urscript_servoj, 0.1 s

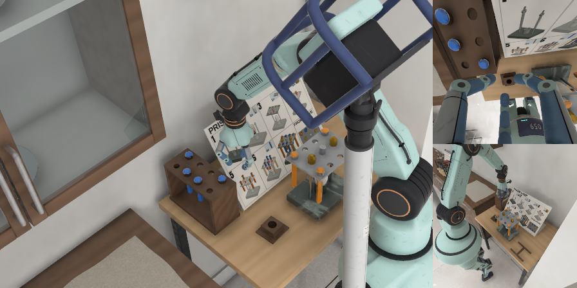R joints -17 26 107 -2 43 139, 453 140 994, 0 0 -100, -51 -86 0, 39, tips 0 -27 147, 24 13 147, -24 14 147. Torso joints 320. Base. Camera -539 819 2231, 61 -38 -70, -59 -80 -9
servoj([-0.3022, 0.4523, 1.8759, -0.0369, 0.7485, 2.4319])
rq_move(186)
set_thumb([0.000, -0.027, 0.147])
set_index([0.024, 0.013, 0.147])
set_middle([-0.024, 0.014, 0.147])
set_torso([0.320])
set_base([0.000, 0.000, 0.0000])

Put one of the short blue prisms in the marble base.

servoj([-0.3634, 0.5286, 1.7690, -0.0334, 0.7743, 2.4898])
rq_move(185)
set_index([0.023, 0.014, 0.146])
